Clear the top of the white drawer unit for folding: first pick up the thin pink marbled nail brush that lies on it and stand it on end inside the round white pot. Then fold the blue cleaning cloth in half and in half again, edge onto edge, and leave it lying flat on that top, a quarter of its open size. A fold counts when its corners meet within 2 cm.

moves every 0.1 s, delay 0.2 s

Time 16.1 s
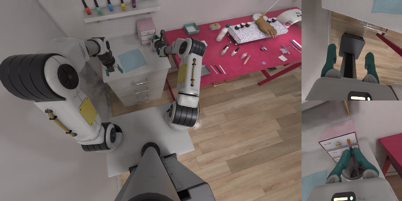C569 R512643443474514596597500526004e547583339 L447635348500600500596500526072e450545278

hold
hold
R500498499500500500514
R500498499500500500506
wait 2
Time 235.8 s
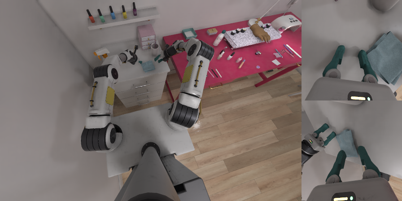C570 R514670403434575505574564521030e556586336 L474679412530581551579509439034e449600317

R500497499501500499500
hold
hold
L499499498
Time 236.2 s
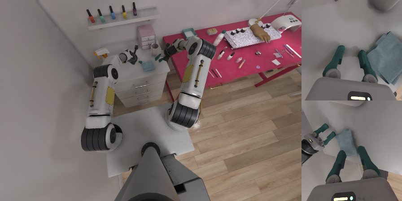C570 R515668403436576507576561522030e556583335 L474679412530581551579509439034e449600317

L499496498
L499494499
L500492500
L501492500
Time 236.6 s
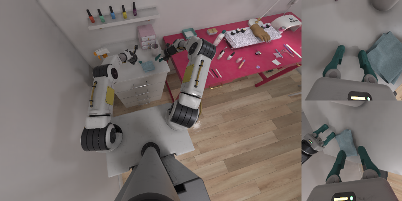C570 R515668403436576507576561523030e556583334 L474679411530581551579509439034e449599316

L502493500
L502494501
L501494501
hold
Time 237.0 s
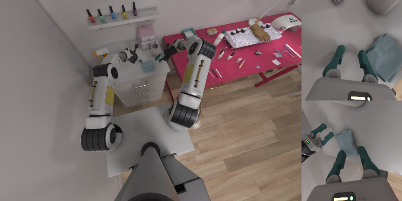C570 R515668403436576507576561523030e556583334 L475676412530581551579509439034e450598316

L500498499
hold
hold
hold
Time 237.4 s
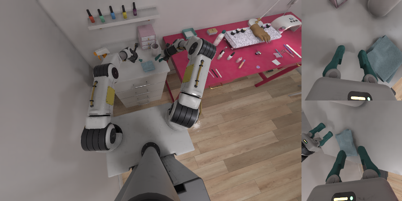C570 R515668403436576507576561523030e556583334 L475675413530581551579509439034e450598316

hold
hold
L499498498
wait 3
L498496495501500499503
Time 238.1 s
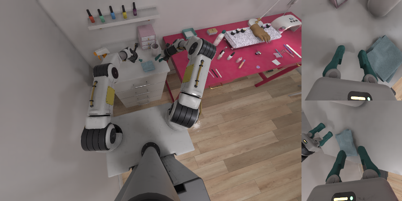C570 R515668403436576507576561523030e556583334 L475675412530581551579509439034e450598316

L498491491502500498506
L497488488502500497500
L497488486502500496510
L496489485502499496500
L497489485503499496504
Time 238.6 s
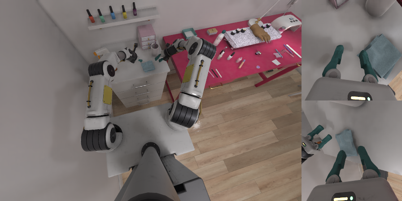C570 R515668403436576507576561523030e556583334 L475672410532579552579508439040e447592315

L497490484504499496500
L496492484504499495506
L496494484504499494500
L495496483504499494507
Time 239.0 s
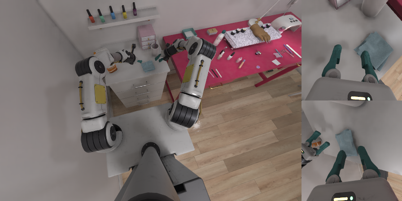C570 R515668403436576507576561523030e556583334 L474669404535575556580507441049e439585312

L495497483505499494500
L495497482505499494506
L494497482506498493500
L494497482506498493504
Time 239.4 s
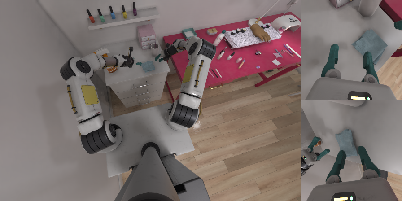C570 R515668403436576507576561523030e556583335 L472667398539568561582504443062e427584308

L495498483506498493500
L497498485506498494500
L498498491504499496500
L499499496
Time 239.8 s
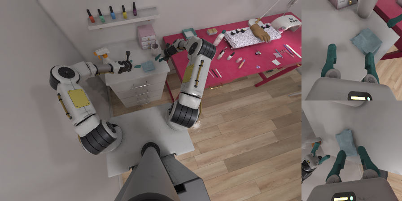C570 R515668403436576507576561523030e556583335 L470666391543560568584502445072e413590302

hold
hold
hold
L500501493502499498500
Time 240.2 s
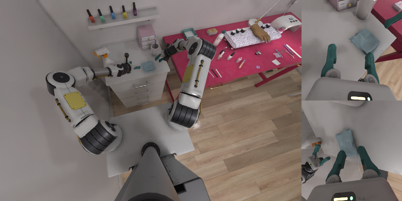C570 R515668403436576507576561523030e556583335 L470666388544556570584501446072e408593300

L500501488505498496500
L500503485507498495500
L500506487507498496500
L500509490505498497500
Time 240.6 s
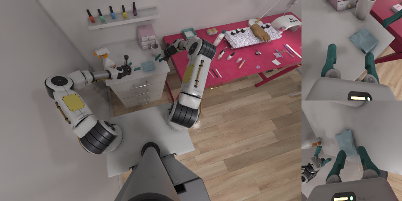C570 R515668403436576507576561523030e556583335 L470666386545551573585500448072e405597297

L500510493504498497500e492529491
L500510496e496524494
L501509498e499517497
L500505499
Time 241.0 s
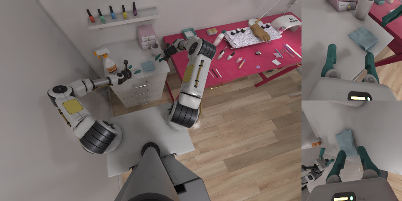C569 R513668406436576509576561520030e552583336 L468670386547544576585500448072e394609299

hold
hold
hold
R498498499501501498500 L500494500499501501500
R496498499502501496500 L501489500498501501500
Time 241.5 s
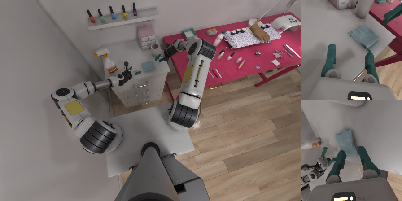C570 R515669403436576507576561523030e556583335 L470673382545544578587500450072e399614291

R494498498503501494500 L500486501498501502500
R493499497504501493500 L500487501497501502500
R492499496505502493500 L500491502497502502500
R492499496506502492500 L501496503496502502497
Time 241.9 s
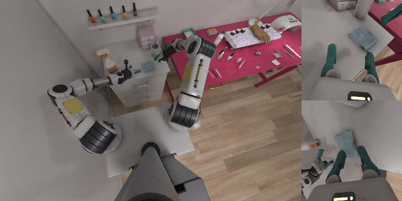C570 R513668403441580510579556523030e554581334 L470669383545547576586501449072e400608293

R492499496506502491500 L501499505496503503500
R491498496506502491500 L501499507496503504492
R490498496506502491500 L501500509496504504500
R489498496506501490500 L502499511496505504486
